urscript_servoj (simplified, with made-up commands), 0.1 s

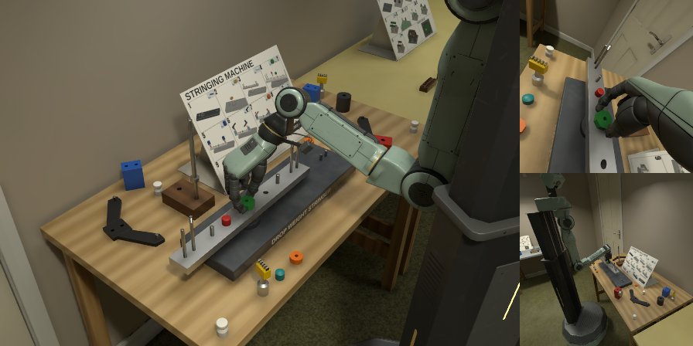R joints -39 -4 115 30 -88 -51, 316 336 105, 0 0 -100, -9 100 0, 6, tips -1 40 149, 42 76 150, 8 54 84, -14 51 74. Torso joints 704. Base. Camera -610 602 895, 77 -25 -59, -30 -95 1
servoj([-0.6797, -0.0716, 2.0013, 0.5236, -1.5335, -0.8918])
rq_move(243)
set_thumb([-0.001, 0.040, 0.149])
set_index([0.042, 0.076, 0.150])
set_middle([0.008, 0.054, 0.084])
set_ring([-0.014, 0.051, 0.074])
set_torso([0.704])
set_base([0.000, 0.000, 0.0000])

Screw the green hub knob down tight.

servoj([-0.6783, -0.0717, 2.0019, 0.5233, -1.5342, -0.8925])
rq_move(253)
set_thumb([0.008, 0.041, 0.149])
set_index([0.034, 0.070, 0.148])
set_middle([0.008, 0.054, 0.083])
set_ring([-0.013, 0.051, 0.074])
set_base([0.000, 0.000, -0.0001])
